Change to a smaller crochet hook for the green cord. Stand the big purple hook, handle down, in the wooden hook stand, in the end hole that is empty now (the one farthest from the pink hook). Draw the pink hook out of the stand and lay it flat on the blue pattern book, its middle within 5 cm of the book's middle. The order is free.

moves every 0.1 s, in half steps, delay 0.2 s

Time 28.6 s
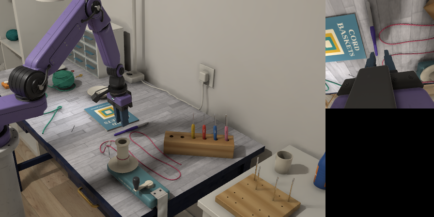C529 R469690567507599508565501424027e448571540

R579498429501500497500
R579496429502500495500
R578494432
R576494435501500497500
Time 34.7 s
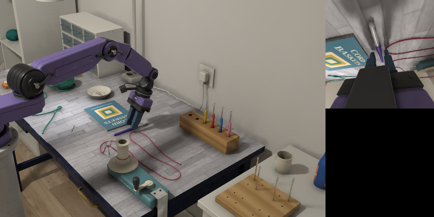C529 R474702579467592478559501419027e457608550

hold
hold
R500500500500500500484
hold
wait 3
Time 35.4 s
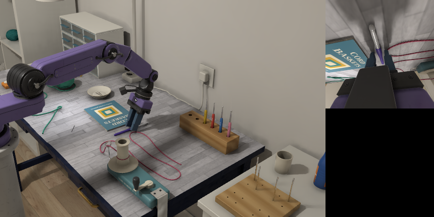C529 R473703579467592478559501419027e457610550

hold
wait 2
R500476500
R502450499502500499500
R511436500506498494500
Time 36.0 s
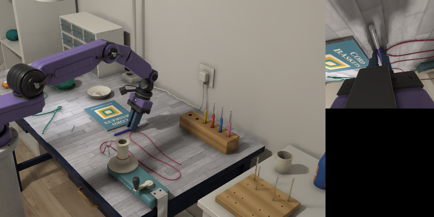C529 R474703579468592478559501419015e457610550

R519434500512496487500
R527446503520496480500
R532462506525498476500
R535472509525496476500
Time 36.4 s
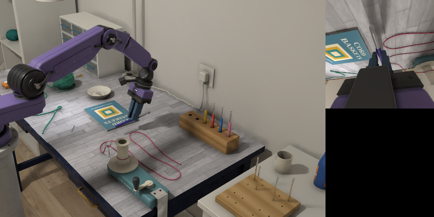C529 R476690579473595482560502420015e457595548

R539476507525496474500
R539476507527498474500
R541476507527498474500
R541476509525498474500
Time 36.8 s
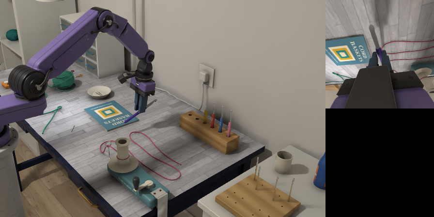C529 R484683581492600501563506423015e455581542

R543476508524498472500
R544478505524498472500
R545480507524498472500
R548480508524500472500
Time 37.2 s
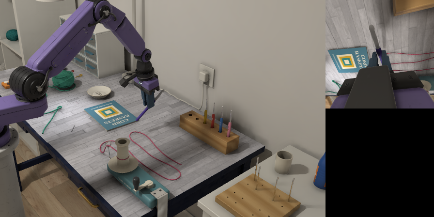C529 R493677583512597520566508425015e455573536

R549480506524500472500
R548482504524500472500
R549482502523500470500
R551484501523502470500
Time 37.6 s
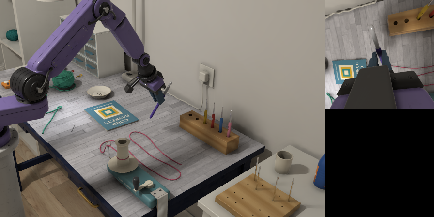C529 R504673584531587537568507427015e456570531

R553486505523502470500
R553488505523502470500
R549490506522502471500
R548494504522504471500
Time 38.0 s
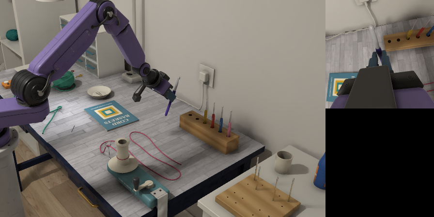C529 R515669585550570551568505427015e460572528

R543498502520504472500
R533498499515504478500
R523498500510502486500
R513500500506500492500
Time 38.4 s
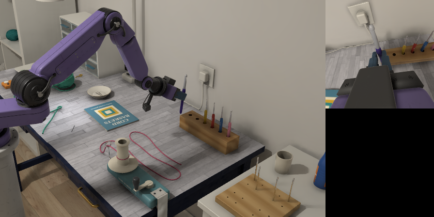C529 R526667586564549559568501426015e464580528

hold
hold
hold
hold
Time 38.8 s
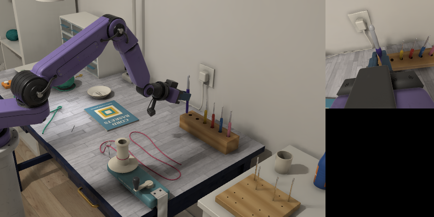C529 R529667586568541561567500426015e466584528

R511504507
R522508513
R519518512
R511524507
R505530502
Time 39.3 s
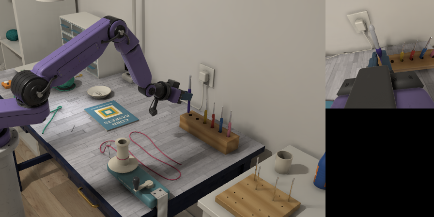C529 R531668587568541561567500426015e467586529

R501532502
R499534503
R499536503
R498528501
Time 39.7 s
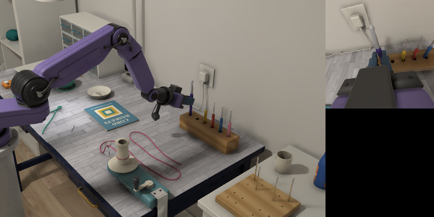C529 R533674588568541561567500426015e469592530

R497520499
hold
R500502500
hold
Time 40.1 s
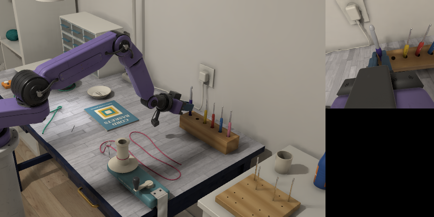C529 R533680589568541561567500426015e469597531

hold
R500500500500500500515
hold
hold
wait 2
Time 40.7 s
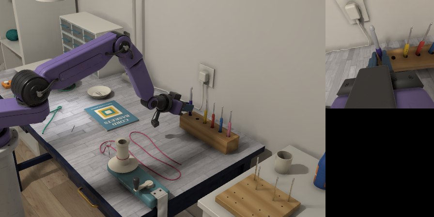C529 R533681589568541561567500426030e469597531

hold
hold
hold
R486498486
R472494470
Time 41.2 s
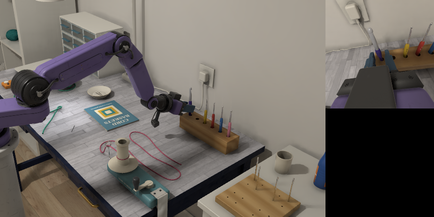C529 R533681589568541561567500426030e469597531

R469490454
R475490443
R509494431500502500500
R543500430
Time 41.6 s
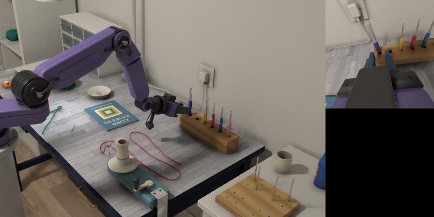C529 R527679581568541561567500426030e469593530

R566506430
R572508434
R573506436
R572506434
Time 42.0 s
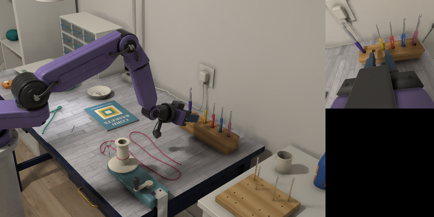C529 R537679566568541561567500425030e476592519

R569508437500502500500
R569510444
R553508458
R536504470
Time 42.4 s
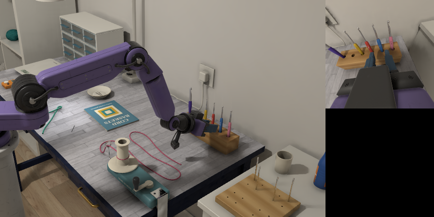C529 R552681552568541560566500425030e483596506

R519500487
R508498493
hold
hold
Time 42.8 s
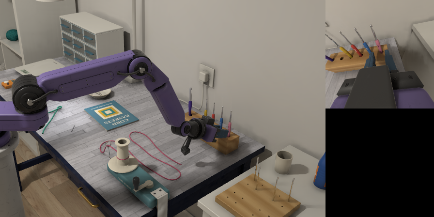C529 R560682547569541560566500425030e486600499

hold
R512506509
R525510517500502500500
R526510520
R521508518
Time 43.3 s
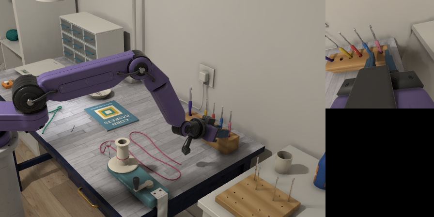C529 R561682547569541560566500425030e486601499

R518504515
R515502512
R509502507
hold
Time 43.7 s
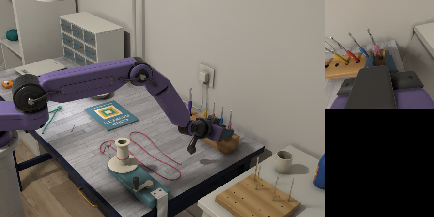C529 R566684551569541560565500424030e487607501

hold
R500500500500500500479
hold
hold
hold
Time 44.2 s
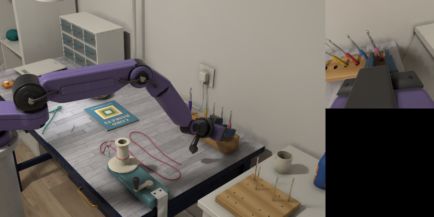C529 R567684552569541560565500424030e486608502

hold
hold
R498478501
R498454501
R499436498
